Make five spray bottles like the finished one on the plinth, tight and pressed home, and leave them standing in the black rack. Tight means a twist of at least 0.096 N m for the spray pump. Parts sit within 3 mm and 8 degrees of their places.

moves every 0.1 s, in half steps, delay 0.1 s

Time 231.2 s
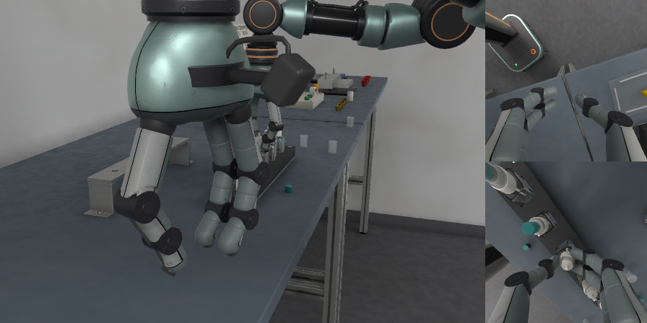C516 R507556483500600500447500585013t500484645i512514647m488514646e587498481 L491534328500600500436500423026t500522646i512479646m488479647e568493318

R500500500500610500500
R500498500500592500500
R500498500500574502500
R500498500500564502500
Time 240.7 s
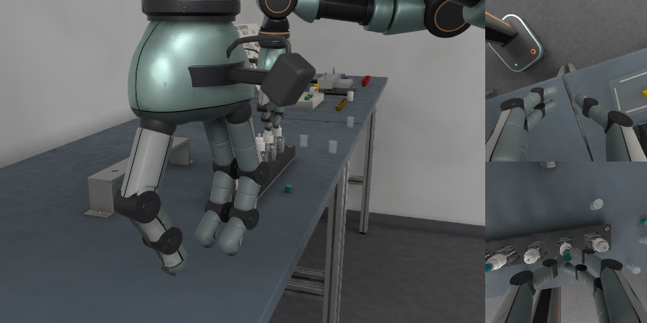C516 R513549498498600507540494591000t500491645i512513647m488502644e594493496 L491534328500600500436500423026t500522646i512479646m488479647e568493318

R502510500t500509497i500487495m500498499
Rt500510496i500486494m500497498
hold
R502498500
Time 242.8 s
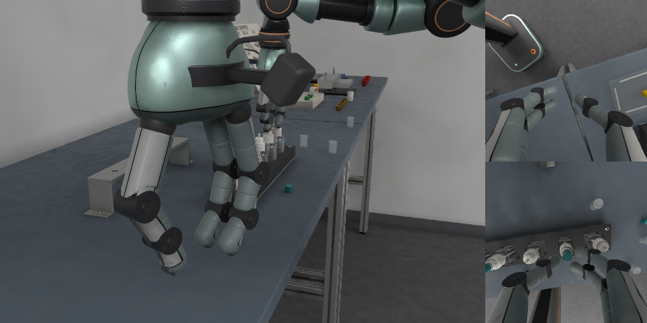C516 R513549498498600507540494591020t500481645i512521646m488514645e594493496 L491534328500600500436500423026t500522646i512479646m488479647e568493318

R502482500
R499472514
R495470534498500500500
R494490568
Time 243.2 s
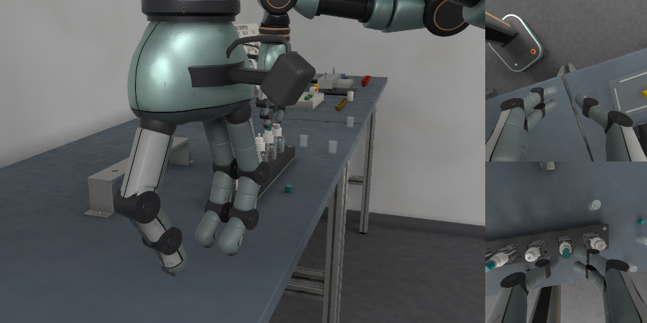C516 R513546499498600507540494591022t500480645i512519647m488518646e594492499 L491534328500600500436500423026t500522646i512479646m488479647e568493318

R497518600496500498500
R505534621494500497500
R515540622
R530542617496500502500
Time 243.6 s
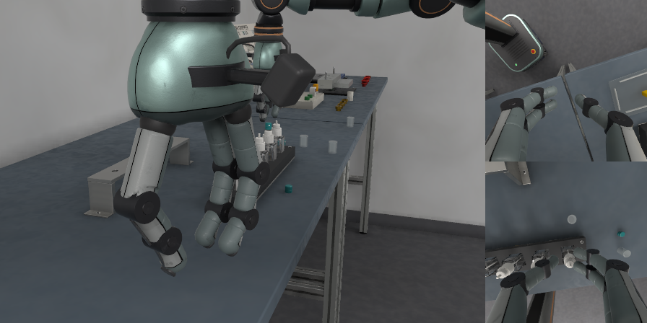C516 R512548518500600504540496591022t500480645i512519647m488518646e592482515 L490534328500600500436500423026t500522646i512479646m488479647e568493318

R542542610496500502500
R551544601
R551542585498498500500
R539538558
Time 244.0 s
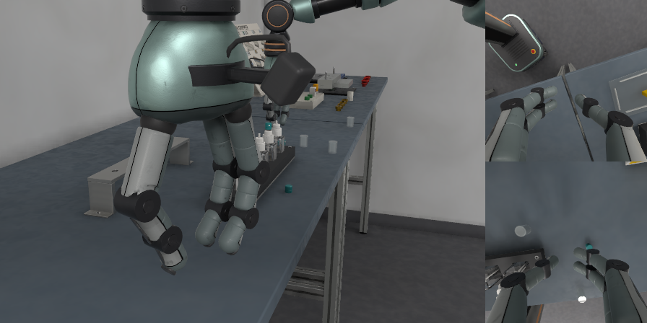C516 R520558542500600501540499591022t500480645i512519647m488518646e593472525 L491534328500600500436500423026t500522646i512479646m488479647e568493318

R523530532
R511516509500500500500
hold
hold
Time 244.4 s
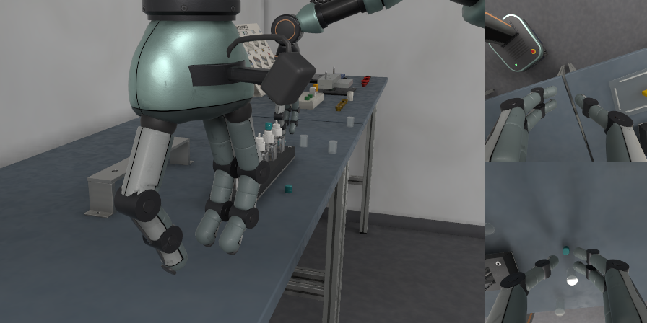C516 R525565550500600500540500592022t500480645i512519647m488518646e593472526 L491534328500600500436500423026t500522646i512479646m488479647e568493318

hold
R502498498
hold
hold
R500498498
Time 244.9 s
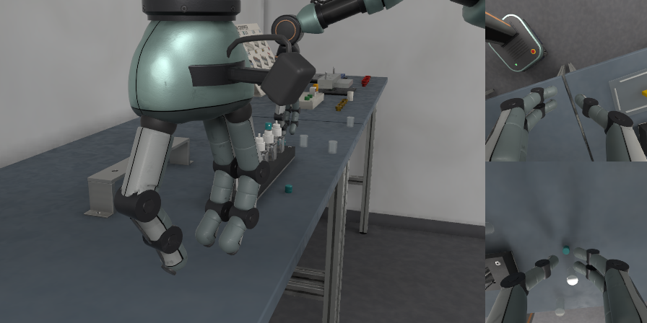C516 R525565550500600500540500592022t500480645i512519647m488518646e593472526 L491534328500600500436500423026t500522646i512479646m488479647e568493318

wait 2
R502498498
hold
R502502498
R504514498
R504522500
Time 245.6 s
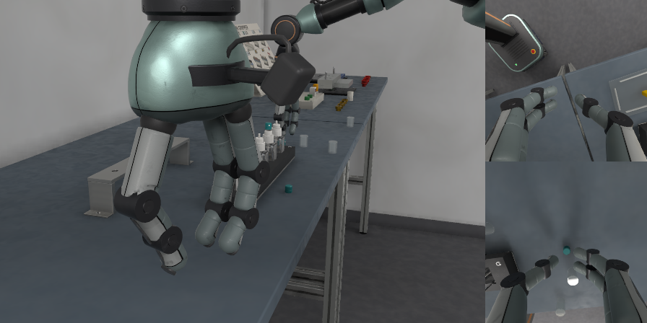C516 R525565550500600500540500592022t500480645i512519647m488518646e593473525 L491534328500600500436500423026t500522646i512479646m488479647e568493318

R502524500
R500520498
hold
hold
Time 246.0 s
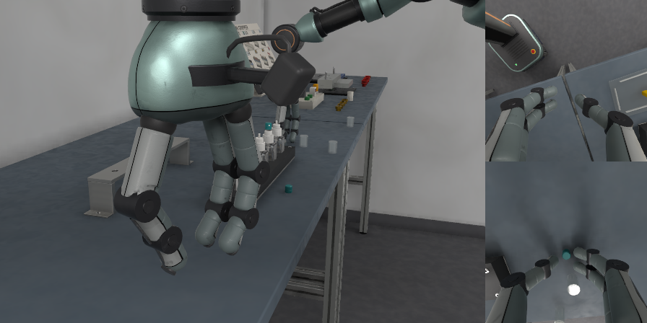C516 R525570550500600500540500592022t500480645i512519647m488518646e591476522 L491534328500600500436500423026t500522646i512479646m488479647e568493318

hold
Rt500503500i500496499m500498500
Rt500505500i500494499m500496500
Ri500495500
Rt500505500i500496500m500496500
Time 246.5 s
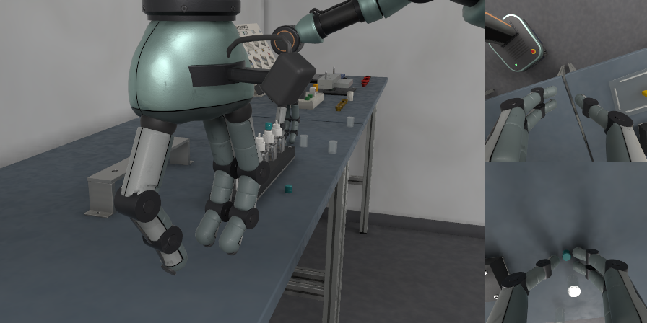C516 R525571550500600500540500592018t500482645i512517646m488517646e591476522 L491534328500600500436500423026t500522646i512479646m488479647e568493318

Rt500504500i500496500m500496500
Rt500504500i500495500m500496500
Rt500505500m500496500
Rt500499500i500501500m500496500
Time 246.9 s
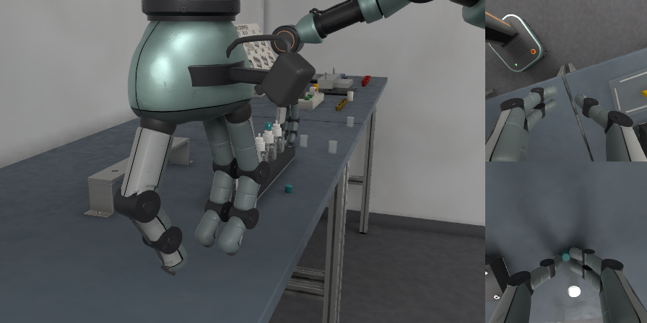C516 R525571550500600500540500592009t500487645i512513647m488512646e591476522 L491534328500600500436500423026t500522646i512479646m488479647e568493318

Rt500499500m500496501
Rm500496500
Rm500495500
Rt500504499i500497499m500498499
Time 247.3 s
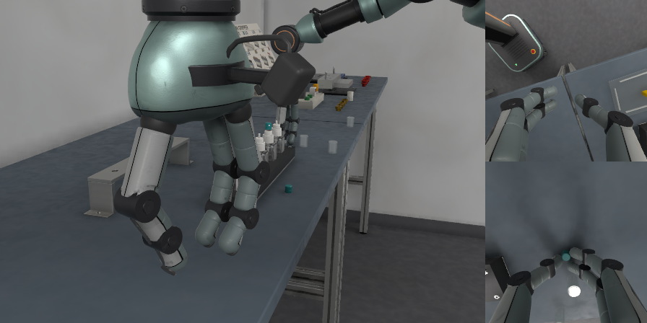C516 R525571550500600500540500592008t500486646i512514647m488508647e591476522 L491534328500600500436500423026t500522646i512479646m488479647e568493318

Rt500508497i500494498m500497498
Rt500511495i500491497m500495497
Rt500509496i500491497
R502490498t500507497i500490497
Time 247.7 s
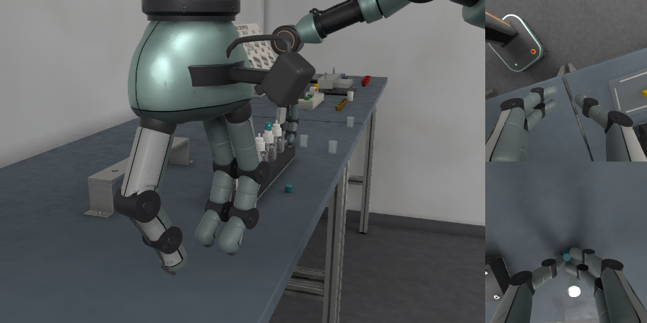C516 R525571550500600500540500592002t500490645i512513647m488504645e591476522 L491534328500600500436500423026t500522646i512479646m488479647e568493318

R502480496
R499464486i500489496
R497450470
R491438441
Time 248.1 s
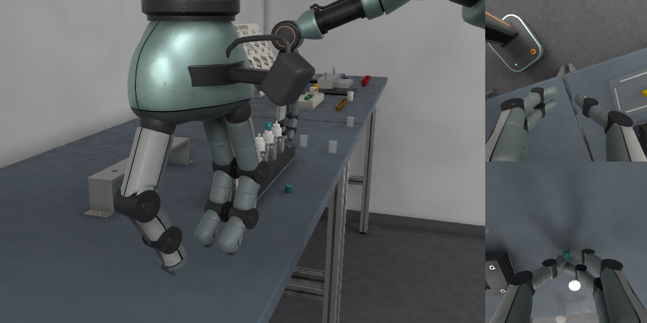C516 R525567549500600500540500592000t500491644i512513647m488502644e593474524 L491534328500600500436500423026t500522646i512479646m488479647e568493318

R487432419
R484432406
R483436402
R483444404
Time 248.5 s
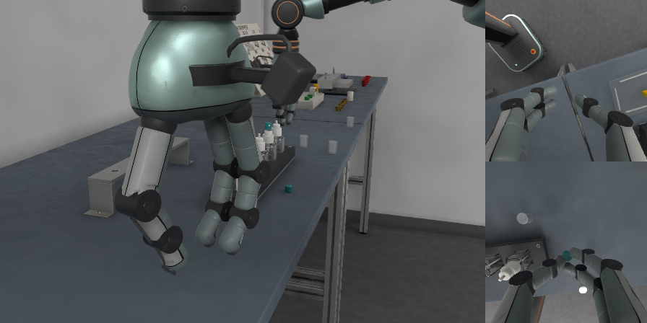C516 R522553534500600501540500592000t500491644i512513647m488502644e598469528 L491534328500600500436500423026t500522646i512479646m488479647e568493318

R484454410
R488472433
R494492459
R498500480
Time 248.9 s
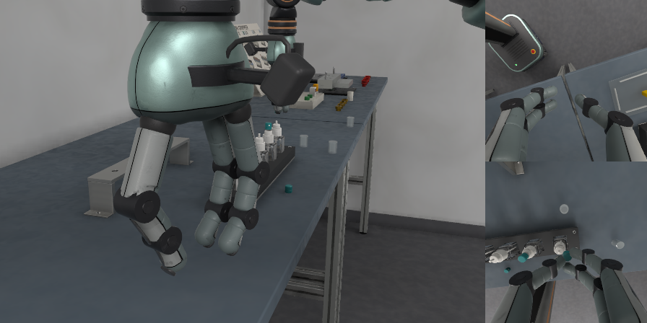C516 R519544515500600501540500592000t500491644i512513647m488502644e597476521 L490534328500600500436500423026t500522646i512479646m488479647e568493318

hold
hold
hold
hold
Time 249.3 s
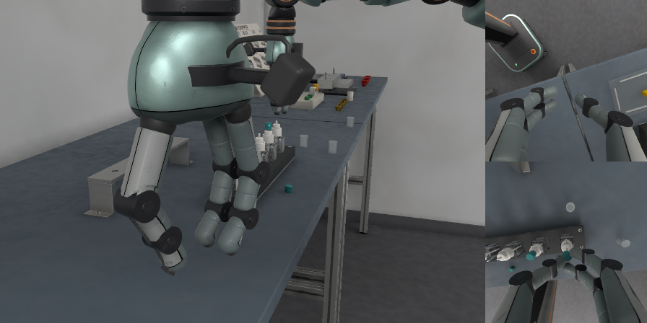C516 R518544513500600500540500592000t500491644i512513647m488502644e597477520 L491534328500600500436500423026t500522646i512479646m488479647e568493318

R502500498504500502500
R502504496510500503500t500505498i500488495
R502508496512500503500
R502508498
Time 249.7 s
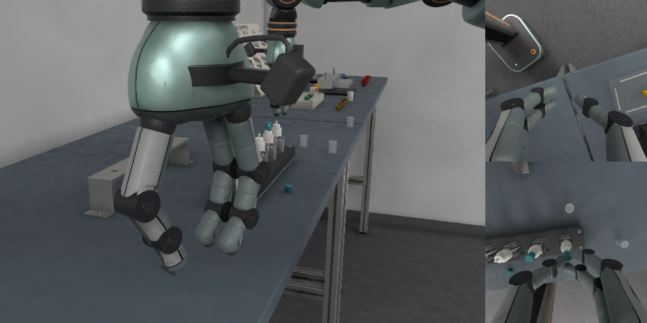C516 R518545513499600504540496592000t500490644i512513647m488502644e598478519 L491534328500600500436500423026t500522646i512479646m488479647e568493318

R502508498504500500500
R502510500
R502512500
R502510500
